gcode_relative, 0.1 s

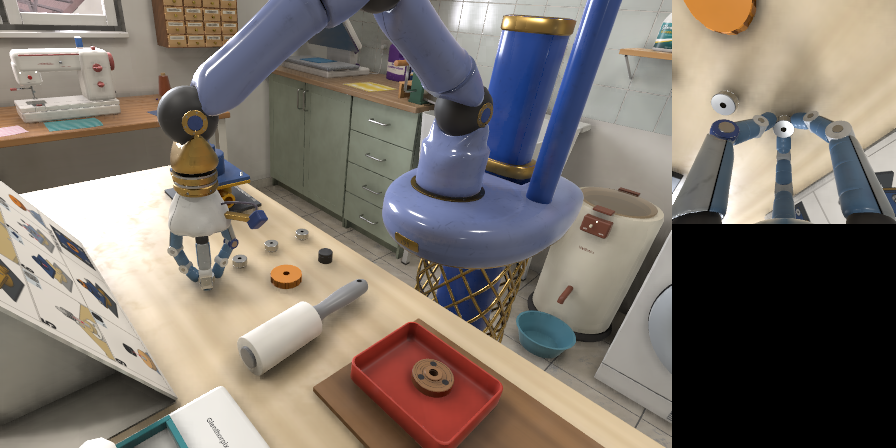R 595 -68 19, 0 0 -100, 99 14 0, 19, tips 0 -18 147, 15 9 147, -15 8 147. Base. Camera 801 448 410, -60 -64 -48, -75 65 6

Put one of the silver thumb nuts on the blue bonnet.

G91 G1 X-0.9 Y0.2 Z7.0 A0.0 B0.0 C0.0 S4.5
